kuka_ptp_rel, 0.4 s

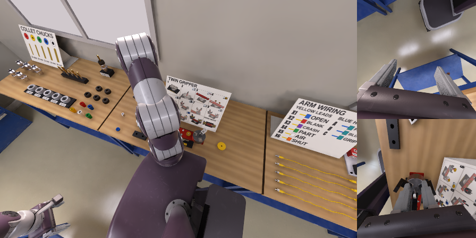R joints 48 4 49 104 -6 30 124, 234 -397 199, -12 5 -99, 24 -97 -8, 26. L joints 1 15 43 98 0 24 56, 397 195 182, 0 0 -100, -84 54 0, 89. Torso joints 857. Base. Head -69 61. Camera -36 -62 866, 17 -46 -87, -93 -36 0

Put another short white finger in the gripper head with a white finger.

R: PTP_REL {A1 -13.43, A2 20.22, A3 0.33, A4 -18.16, A5 3.90, A6 -6.72, A7 -5.46}
L: PTP_REL {A1 0.05, A2 -0.15, A3 0.06, A4 0.16, A5 0.03, A6 -0.11, A7 -0.08}
